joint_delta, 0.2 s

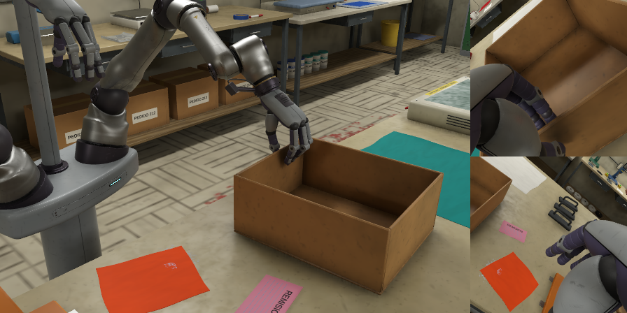R joints -38 -5 97 -44 76 50, 395 -242 377, 0 0 -100, 98 -22 0, 106, tips 16 -12 136, 28 115 137, 6 116 138, -18 116 134. L joints -19 40 84 -44 32 36, 662 105 119, -1 0 -100, -99 17 1, 17, tips 16 -35 137, 24 -68 138, 5 -68 137, -13 -68 133. Camera 1109 -880 608, -46 78 -42, 86 50 0

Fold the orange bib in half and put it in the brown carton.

L500500500500500500517t500509500i501492500m500491500r499491500
